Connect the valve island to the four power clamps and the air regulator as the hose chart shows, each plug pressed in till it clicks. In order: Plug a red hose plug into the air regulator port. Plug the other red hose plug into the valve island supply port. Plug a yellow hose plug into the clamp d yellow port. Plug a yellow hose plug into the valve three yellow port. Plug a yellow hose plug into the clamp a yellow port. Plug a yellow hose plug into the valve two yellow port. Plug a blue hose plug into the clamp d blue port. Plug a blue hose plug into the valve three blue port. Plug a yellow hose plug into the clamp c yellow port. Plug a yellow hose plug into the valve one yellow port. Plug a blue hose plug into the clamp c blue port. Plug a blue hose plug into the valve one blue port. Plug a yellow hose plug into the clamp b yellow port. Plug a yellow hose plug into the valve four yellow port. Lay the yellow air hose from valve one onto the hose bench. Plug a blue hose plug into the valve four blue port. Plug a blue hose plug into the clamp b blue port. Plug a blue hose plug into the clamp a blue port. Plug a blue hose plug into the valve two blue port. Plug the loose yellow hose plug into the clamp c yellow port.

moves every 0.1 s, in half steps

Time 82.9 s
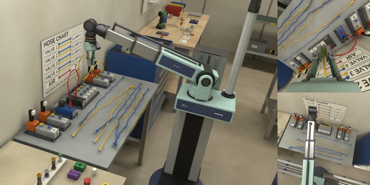C528 R443676659505600494423500436011e464627661

R459458593535460535500
R457464597533462537500
R455476600531462539500
R451488604529462539500
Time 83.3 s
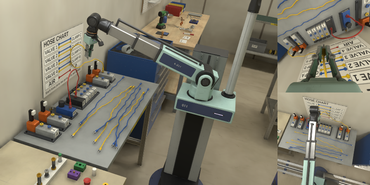C528 R436670675484598511439499420011e469622666

R451512604527462541500
R450542606523462541500
R457580595519466539500
R467616577515472534500
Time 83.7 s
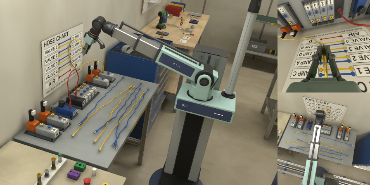C528 R428675692460590518458500409011e474631677

R480642557511478526500
R491658536507484520500
R499664522504488514500
R504664514502492510500
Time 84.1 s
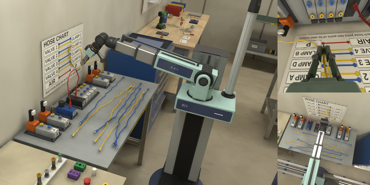C528 R425699700447583518468500405011e480655683

R506656508502496508500
R508642504
R506618500500498502500
R506592498
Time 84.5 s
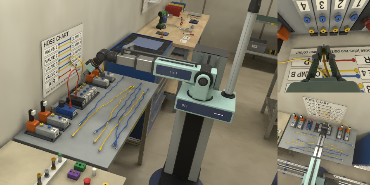C528 R426723701443580518470500405011e483677684

R504562498
R502536500
R500518500
hold
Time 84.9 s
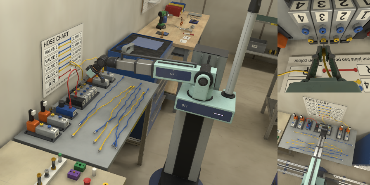C528 R427732701443581517471500404011e483684684

R500502500
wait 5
R500502500
R500506500
R500512502498500498500
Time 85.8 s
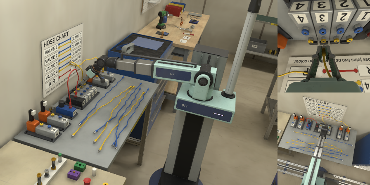C528 R427732701443581517471500404011e483684684

R498516502498500494500
R498520502498500492500
R498522500498500492500
R500524500498500494500
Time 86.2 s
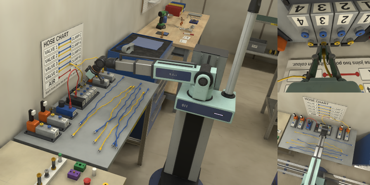C528 R426735701446583516471500404011e481686685

R500524500498500494500
R500528500
R500532500498500494500
R500534500
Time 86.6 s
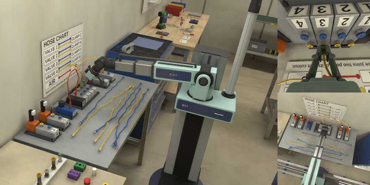C528 R426737701447583516471500404011e480687685

hold
R500526500500500496500
R500526500500500498500
R500526500500500500500
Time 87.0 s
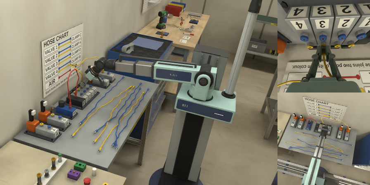C528 R426737701445582516471500404011e481688685

R500524500500500500500
R500516500500500500500
R500508500500500500500
R502502500
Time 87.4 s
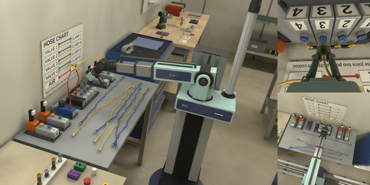C528 R427738701443580517471500404011e483689685

R502496500
R502496500500500500500
hold
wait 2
R502496500500500500514
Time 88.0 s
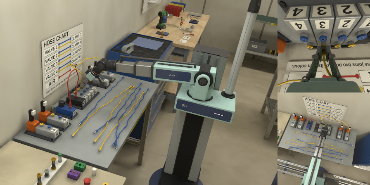C528 R427738701443580517471500404011e483689685

hold
hold
hold
R500500500
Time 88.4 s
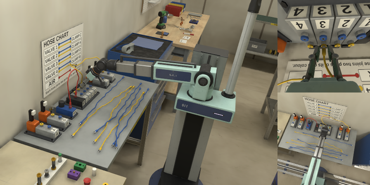C528 R427737701443580517471500404025e483688685

R502494498
R510486496
R526462491500504498500
R546436484498508492500
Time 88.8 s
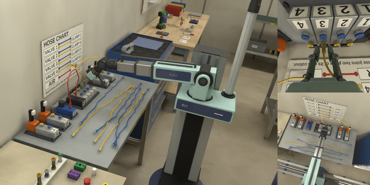C528 R428735701443581517471500404025e484686684

R565408472495516484500
R579392461491522478500
R584386447487530470500
R586388437483536467500
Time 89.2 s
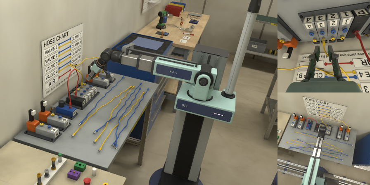C528 R440718695454587519460500408025e490669678

R583398423481540463500
R579408411479540463500
R573420400477540463500
R564430392473540465500
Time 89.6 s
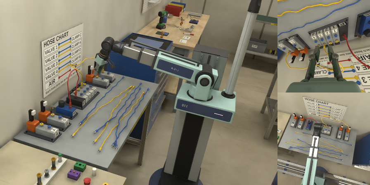C528 R453702681477596516441499419025e491651668

R554442386471542465500
R546450382469542467500
R536460381467540469500
R526466379465540471500
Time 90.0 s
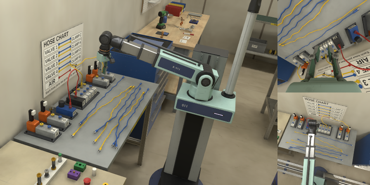C528 R462693662497600503423500436025e488642658

R514474379463540473500
R506480382461542475500
R498490384459542477500
R494498386457540479500
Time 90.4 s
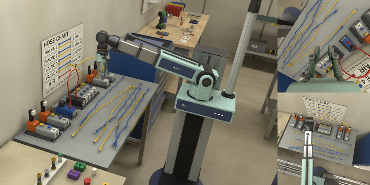C528 R464689643509598481411500455025e483640652

R490508388457540483500
R488518392455540485500
R491530396456542487500
R491544400456542489500
